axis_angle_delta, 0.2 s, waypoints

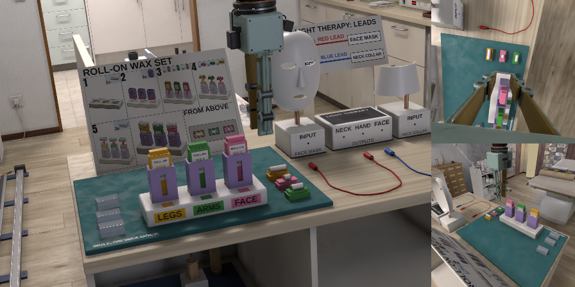R 859 -465 187, 0 0 -100, 0 -100 0, 40. Camera 445 -1718 609, 22 92 -33, 96 -27 -8

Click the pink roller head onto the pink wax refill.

position: 3.4 0.7 -4.3; rotation: -0.33 -0.94 0.01 0.5; gripper: 3.9
